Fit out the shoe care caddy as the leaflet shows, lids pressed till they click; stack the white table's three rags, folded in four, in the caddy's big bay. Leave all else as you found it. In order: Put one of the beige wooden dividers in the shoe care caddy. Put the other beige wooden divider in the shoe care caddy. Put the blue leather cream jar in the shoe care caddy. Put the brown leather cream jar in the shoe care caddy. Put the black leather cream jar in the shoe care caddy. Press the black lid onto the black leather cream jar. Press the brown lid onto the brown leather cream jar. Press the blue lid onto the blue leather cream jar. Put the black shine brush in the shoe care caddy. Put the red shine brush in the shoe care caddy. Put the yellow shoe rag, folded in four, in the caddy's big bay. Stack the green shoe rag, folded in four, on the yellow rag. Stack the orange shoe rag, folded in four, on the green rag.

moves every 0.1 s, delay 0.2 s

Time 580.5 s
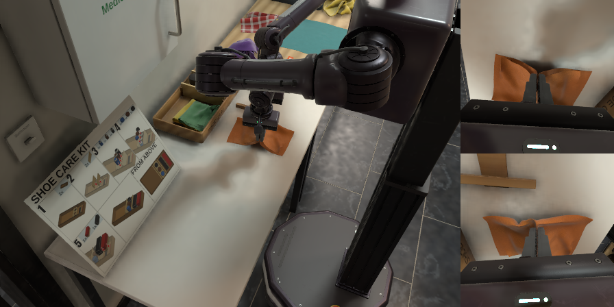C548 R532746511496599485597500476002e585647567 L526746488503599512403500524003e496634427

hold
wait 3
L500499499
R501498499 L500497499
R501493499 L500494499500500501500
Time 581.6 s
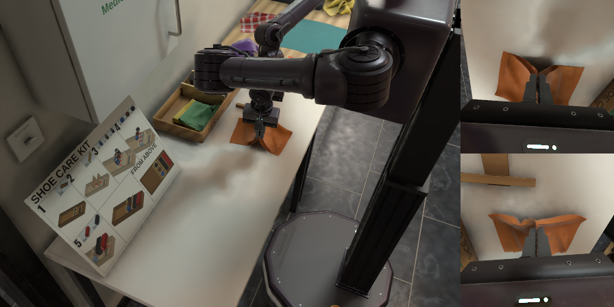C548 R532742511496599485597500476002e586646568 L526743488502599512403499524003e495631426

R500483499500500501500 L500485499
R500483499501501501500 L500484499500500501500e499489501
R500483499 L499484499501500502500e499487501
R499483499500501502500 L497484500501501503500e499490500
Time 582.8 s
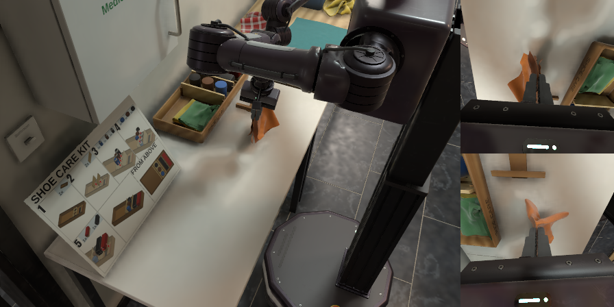C548 R528721513484598486595512470002e591637573 L521723490491599514405488529003e493617425

R492491502501501506500 L491491502502501506500
R492492502501501506500 L491491502502501506500
R492492502500501505500 L491492502501501505500
R493493501500501505500 L492493502501501504500
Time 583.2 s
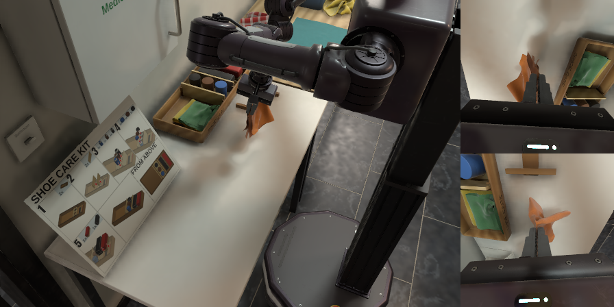C548 R525717514475596487593520468002e593635574 L517718491484597516407480531003e493614426

R494494501501501504500 L493494501501501504500
R497496500 L496496500
R499498499500500501500
L500499499500500501500
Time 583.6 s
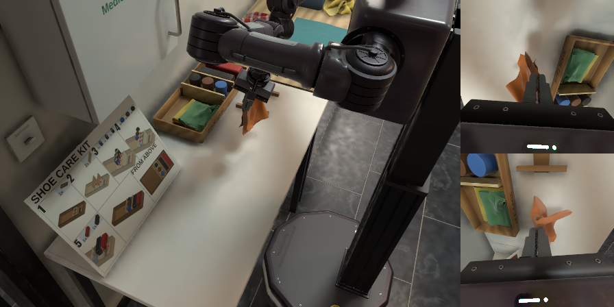C548 R521714515468594488591526467002e595635574 L513715493478596517409473533003e494612427

R501499499
hold
hold
hold
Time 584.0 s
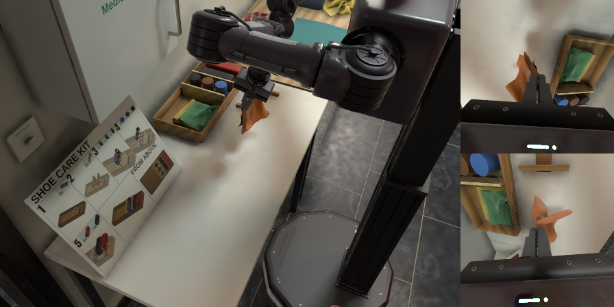C548 R521713515468594488590527467002e596635574 L513715493477596517410472533003e494611427

hold
hold
hold
hold
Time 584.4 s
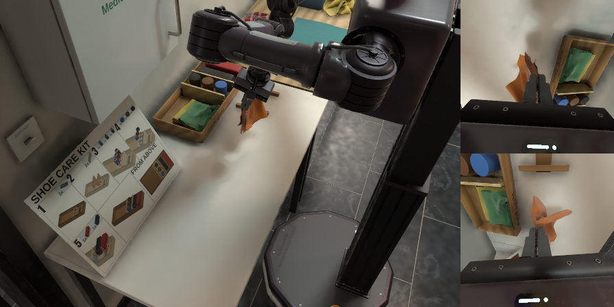C548 R521713515468594488590527467002e596635574 L513715493477596517410472533003e494611427

hold
hold
hold
hold
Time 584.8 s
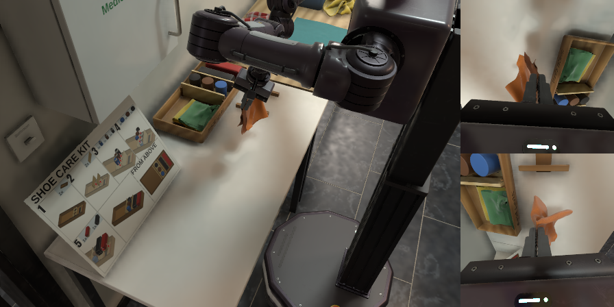C548 R521713515468594488590527467002e596635574 L513715493477596517410472533003e494611427

hold
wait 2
R500499499500500501500 L499499499
R498499500500500502500 L497499500501500501500
R492497502501500504500 L492497502502500504500
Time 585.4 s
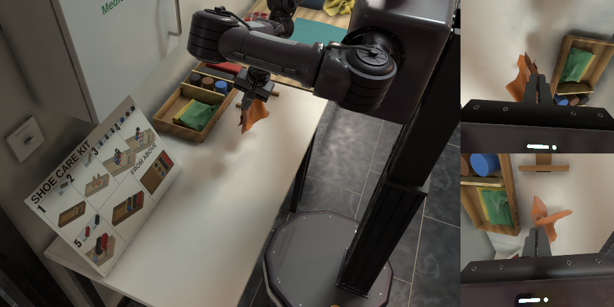C548 R521713515467594488590527467002e596635574 L513715493477596517410472533003e494611427

R485496504501500507500 L486496504502501507500e502494504
R481495506501500510500 L480495507502501509500e503494506
R479495508501500512500 L477495508503500511500e503497506
R477496509502500512500 L477495508503500511500e503498506
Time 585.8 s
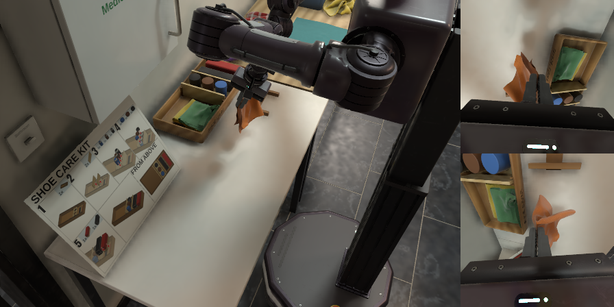C548 R516712517460591489588535467002e597634575 L507714495470593520412465533003e494610428

R476496508502500511500 L476496508503500511500e503499507
R476497508502499511500 L476497508503500511500e503500506
R477498508502499510500 L476498508503500510500e503501507
R477498508502499510500 L477499508503500510500e504500506
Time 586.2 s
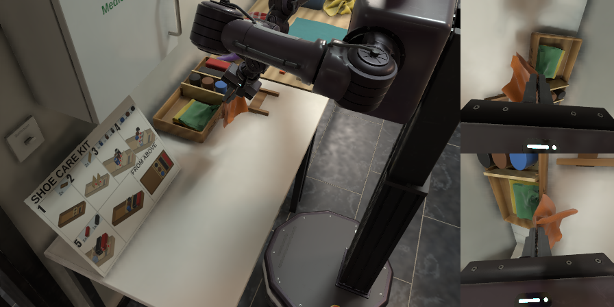C548 R505711521445583491581550469002e600635575 L497712499455586524419450531003e496609431

R477498508502499511500 L477498508503500510500
R478498508502499511500 L476498509503500510500
R478498508502500510500 L477498508503500509500
R477499508502500509500 L478499507503501508500
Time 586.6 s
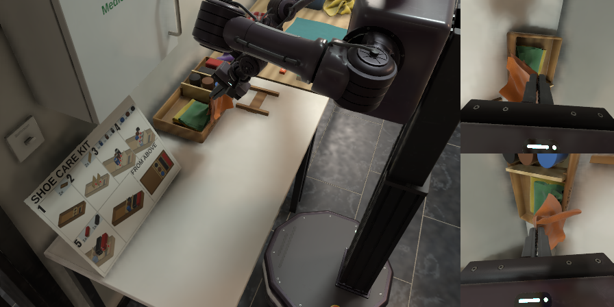C548 R495711526433574492573563472002e601637575 L486712503443577527428437528003e497609434

R478500507501499507500e490504497 L477500507503501507500
R478500508501499506500e488503497 L477500508503500506500
R478499508502500506500 L478500509502500506500e498513498
R479501508502500506500 L478500509502501505500e495516493
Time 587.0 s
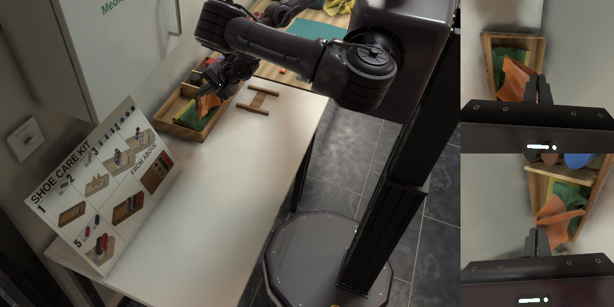C548 R484711530425565493565572474002e599639574 L475712507434569530436428526003e498611435

R479501507501500506500 L478501507503501505500e498513494
R479501508501500506500 L479502507503501505500e499511498
R480500508502500506500 L479501508502501505500e499510500
R482503507502500505500 L481502507502501505500e499512499
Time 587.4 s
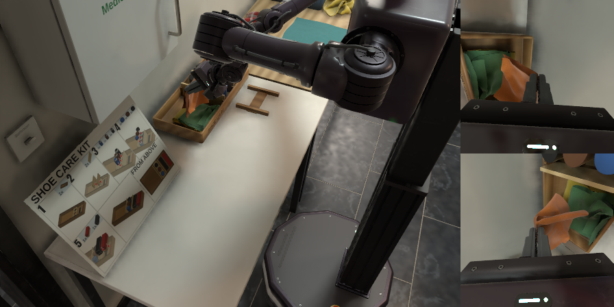C548 R474711534419559494558577475002e594642572 L465713512429563533442422524003e497616434

R483503507502501504500 L482502506502501504500e500514497
R484503506501501503500 L484504506502501504500e500515498
R485503505501501503500 L484503506502501504500e500514498
R486503506502501503500 L486503505502501503500e501513499
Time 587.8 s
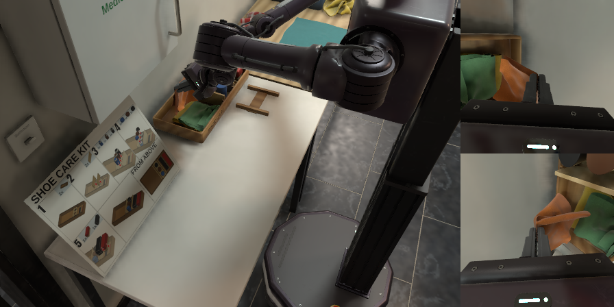C548 R466713538416553496553582477002e589644570 L456714516426557535448418523003e496621433

R488503504502500503500 L488503504501501502500e502509502
R491502503 L491503503501500502500
R494502503 L494502502
R497501501500501501500 L497501500
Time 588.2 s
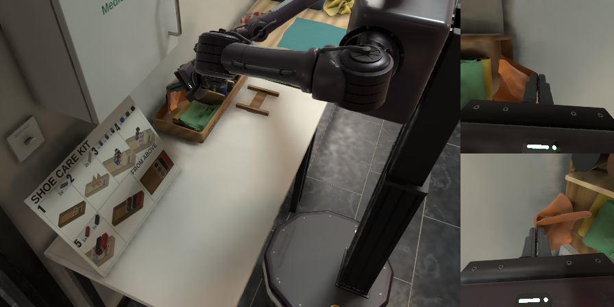C548 R459715540413550498549584479002e585647567 L449716518424553537451415522003e496626432

R499500499 L499499499
L500499499
hold
hold
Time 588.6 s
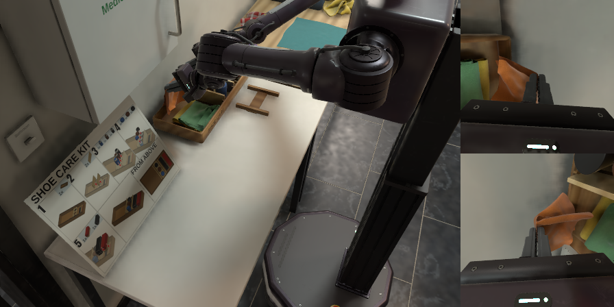C548 R458716541413549498548585478002e583648566 L448717519424553537452415521003e497627433

hold
hold
hold
hold
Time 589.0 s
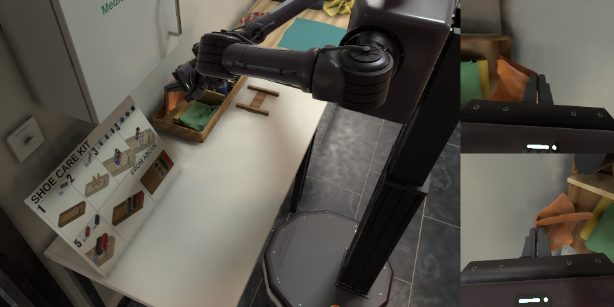C548 R458716541413549498548585478002e583648566 L448717519424553537452415521003e497627433

hold
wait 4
R500499499 L500499499e500506498
R498500500 L498500500e500509497
R495501501 L495502500500500501500e502509501
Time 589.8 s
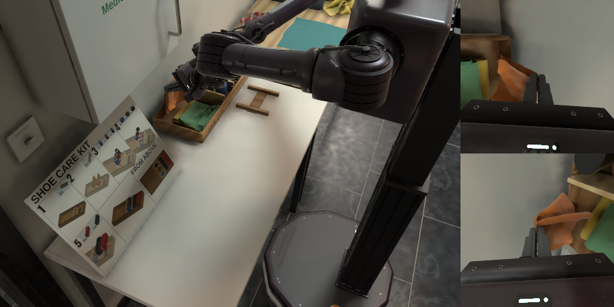C548 R458716541413549498548585478002e583648566 L448717519424553537452415521003e497627433

R494502502501500501500 L494503501501501501500e503507504
R494503502 L494503502501501501500e504506506
R495504501 L495503502e505508507
R497505501500500501500 L497505501500500501500e505509505
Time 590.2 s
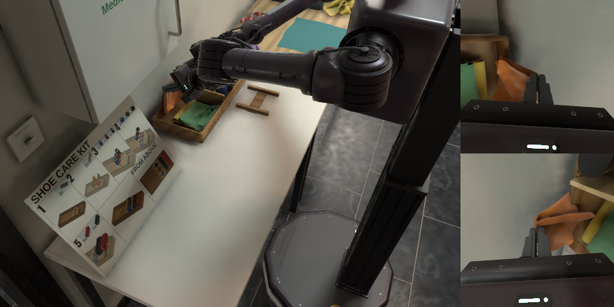C548 R455717543413549499548585479002e582648565 L445718520423552538452415521003e497630433

R499506500 L499506500e504510503
R500506499 L500505499e503510501
R500504499 L500504498e502510499
R500503499 L500504498e503509501
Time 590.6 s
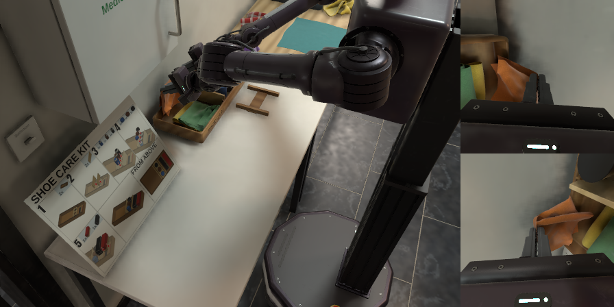C548 R454720543412548498547585479002e580650563 L444721521423551538453414521003e499633434

L500502499e503506502
R501500499 L501500499
hold
hold
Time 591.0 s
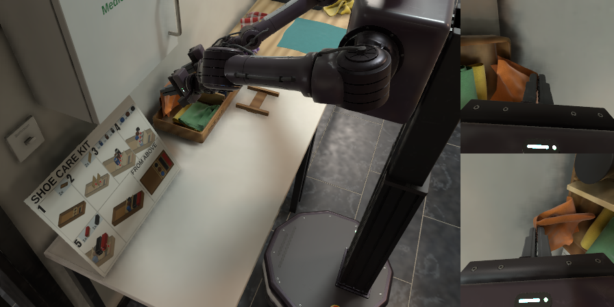C548 R454721543412548498547586479002e579651562 L444723521423551538453414521003e499635434

hold
hold
hold
hold
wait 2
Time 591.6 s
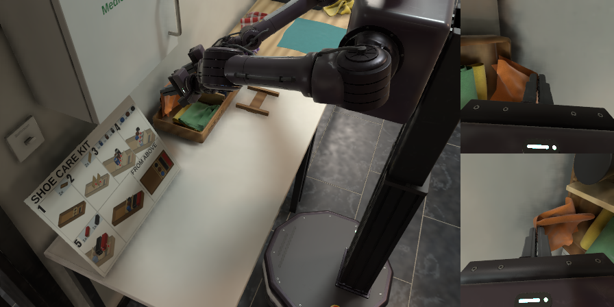C548 R454722543412548498547586479002e579651562 L444723521423551538453414521003e499635433

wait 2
L501499498
R502499498 L502499498
R505499497 L505499497
R508499495 L509498495
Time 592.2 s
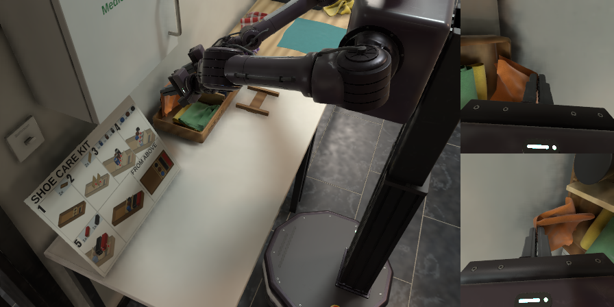C548 R454722543412548498547586479002e579651562 L444723521423551538453414521003e499635433

R511499494500500499500 L511498494500500499500
R513499494 L512498493
R513500493 L513498493
R513500493500500499500 L513499493500500500500
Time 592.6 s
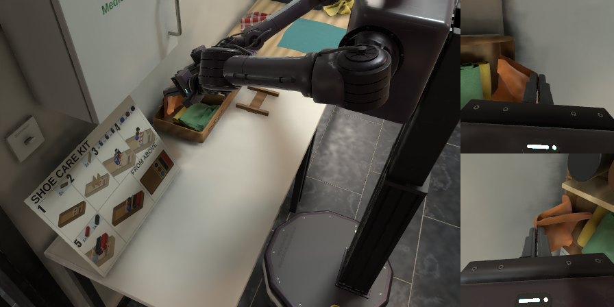C548 R457722542413549498548585478002e582651564 L447723520423552538453415521003e498635432

R513500493 L512500493499500499500
R513501494499500498500 L513501493499500498500
R513502494499499498500 L514501493499500497500
R513501493499499498500 L513502493
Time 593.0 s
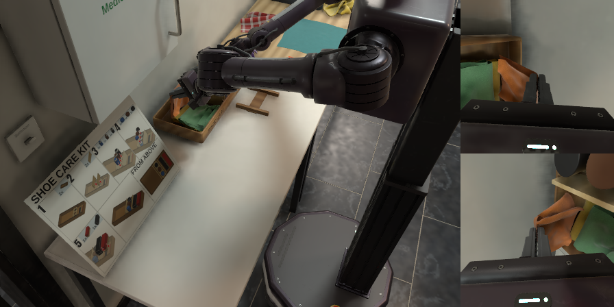C548 R462722539413550498549584478002e585650565 L452723517424553538452415522003e497634429

R513503493499500497500 L512503494499500498500
R513504493499501497500 L513504494499500497500
R512505493499501497500 L512505493499500497500e500501500
R512505494499502497500 L511506493499501497500
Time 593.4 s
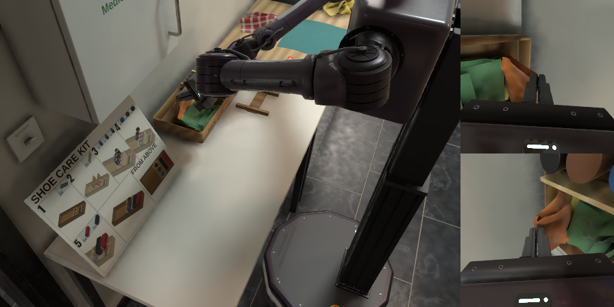C548 R468723537415553497552582477002e589650567 L458724515426557537448418523003e496635427

R512506494499502497500 L511506494499501497500
R512507494499501497500e499499500 L511507494498500497500
R511507494499501496500 L511508494498501497500
R510507495499502496500 L511508495499501496500
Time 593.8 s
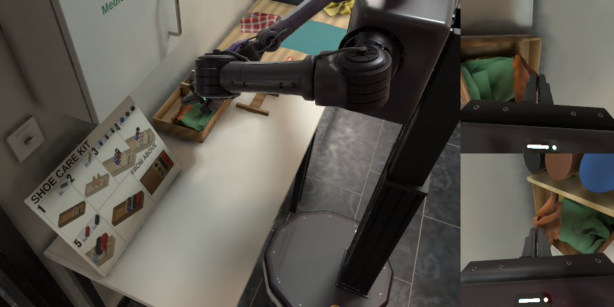C548 R473726535418557498556579474002e591650567 L463727513429561536445421525003e495635426

R511509494499502496500 L510508495499501496500
R511509494499501496500 L509508495498501496500
R509508495499501496500 L508508495498501496500
R507506497499501497500 L507507496
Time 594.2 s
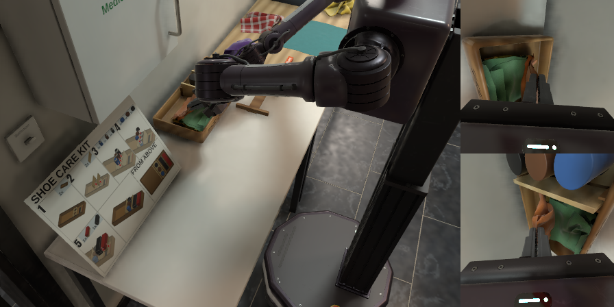C548 R478730533421562499560575471002e591650567 L468731511433565536441424528003e495637424

R504503497500501498500 L504504497499500499500
R502501498 L502501498499500499500
hold
hold
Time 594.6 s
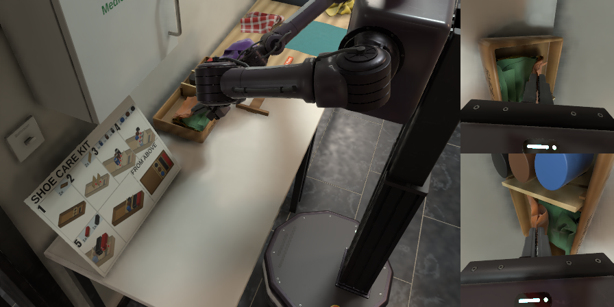C548 R481733531424566499563572470002e592651567 L470734510436569534438427530003e496638424

hold
R501499499
R501500499 L501500498
R503503498499500499500 L503502498500500499500
R505506497498500497500 L505505497499500497500
R506508496498500497500 L506507496498500497500
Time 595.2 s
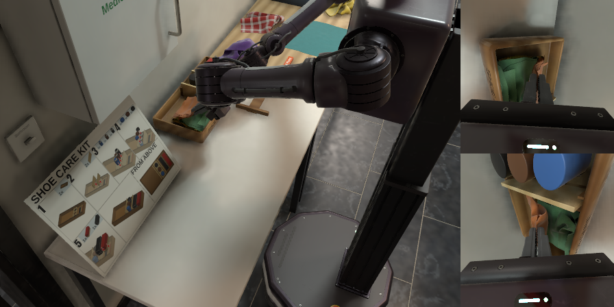C548 R481734531425566499563572469002e592651567 L470734509437570534438428531003e496638424

R507510496499500496500 L507508496498500496500
R507510496499500496500 L507508496499500496500
R506509496498500497500 L506508496499500497500
R505508497499500497500 L505508497499500497500
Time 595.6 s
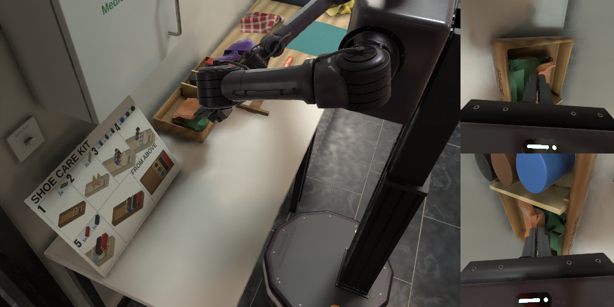C548 R484738530428570498566567468002e592652567 L473738508441574532434432532003e496640424

R504506498499500498500 L504506498499500498500
R502503498 L502503498
R501501499 L501501498
hold
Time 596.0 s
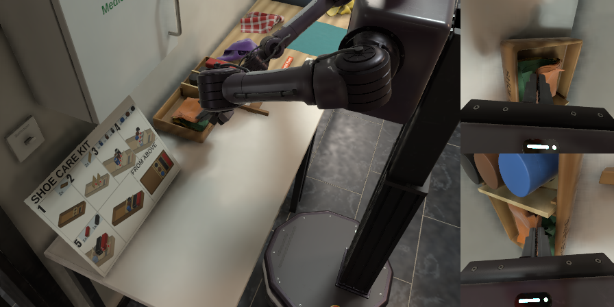C548 R486742529431572496569564466002e591653566 L475741508443576531431435533003e497642424

hold
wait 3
R501499499500500500490 L501499499500500499490
hold
R500499499500500500515 L500499499500500500515
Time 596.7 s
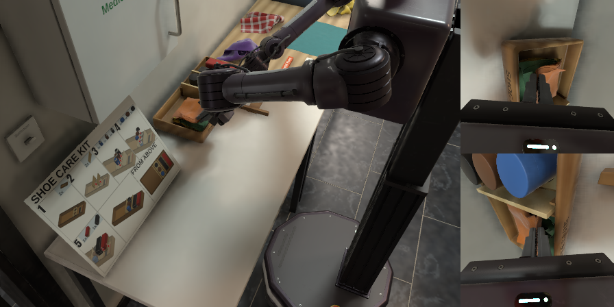C548 R485742529431572496569564466002e591653566 L475742507443576531432435533003e497642424

R499498499501500500507 L499498499500500500506
R499497499501500500515 L499497499500500500514
L499497500
R500498500500500500516 L500498500500500500503e501498505
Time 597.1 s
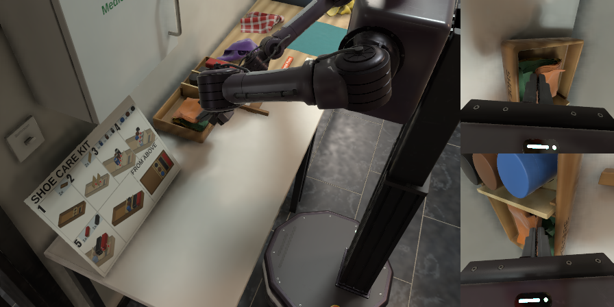C548 R485742529431572496569564466002e591653566 L475741508444577531431436533002e497642424

hold
hold
hold
R500499498
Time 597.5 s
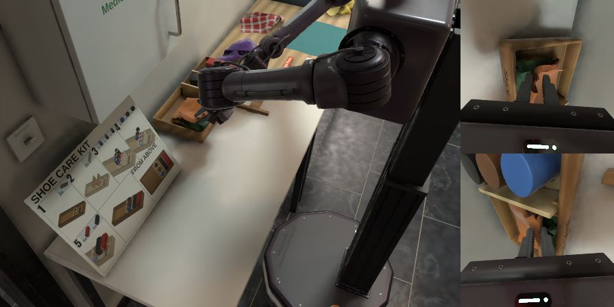C548 R485741530431572496569564467017e591652566 L474741508444577531431436533018e497641425

hold
hold
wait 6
R502498499500500500504 L501498498500500500504
R504496498 L503496497
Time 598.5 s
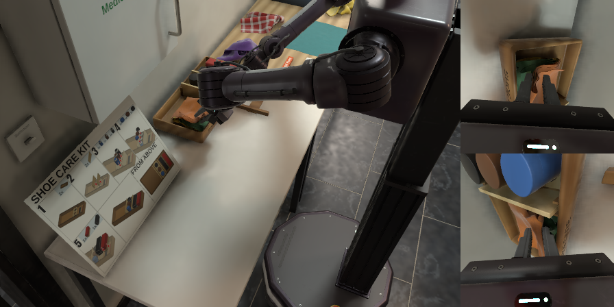C548 R485741529431572496569564467018e591653566 L474741508444577531431436533018e497641424

R506493497500500500503 L506493496
R508491497500499500500 L508491495
R509489496 L509489494500499500500
R510489496 L509489493
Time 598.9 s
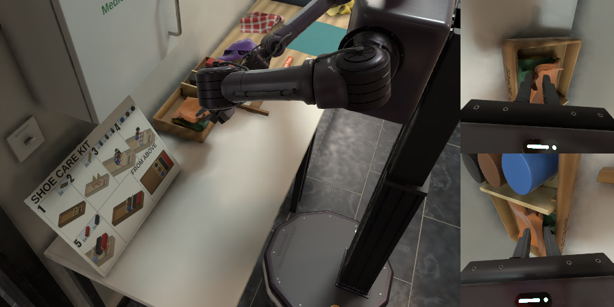C548 R487739529431572496569564467022e592652567 L476739507444577531431436534019e496640424

R510490495500499499500 L510490493500499500500
R510490495499499498500 L511490494500499499500
R511490494499500497500 L511490494499500498500
R512491494499500497500e502492504 L511490494498500497500
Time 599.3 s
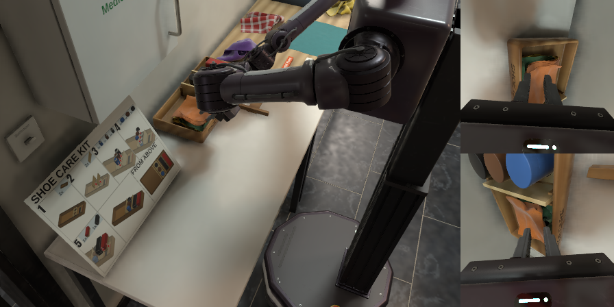C548 R491735527432573494570563467021e596649569 L480734505444577530430436533022e495639421

R511490494499500497500 L511490494498500497500
R511490494499500497500 L512491494499500497500
R512491494498500497500 L511491494499500497500
R510492495498500497500 L510492495499500497500
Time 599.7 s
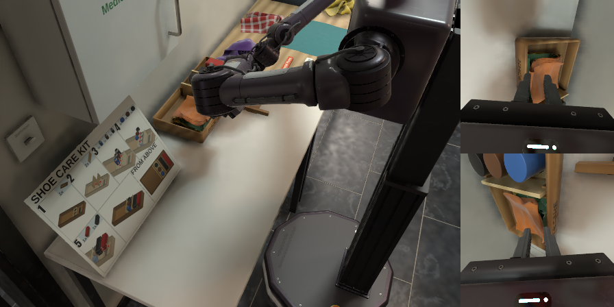C548 R496731525435576493573560466021e598646571 L485730502447580528428440534022e494639418

R507493496499500498500 L508494496499499497500e500498502
R504496497500500499500 L504497497
R502498498 L502498498
hold
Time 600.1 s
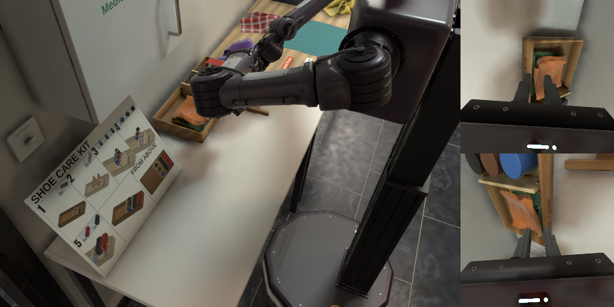C548 R500728524438578492575556465021e600644572 L489728501450583527425444534022e494639417

L501499499
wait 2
R500500499500500500505 L501499498
R500500499499501499500 L502498495500500500503
R499499499498504499500 L504497488500500499500
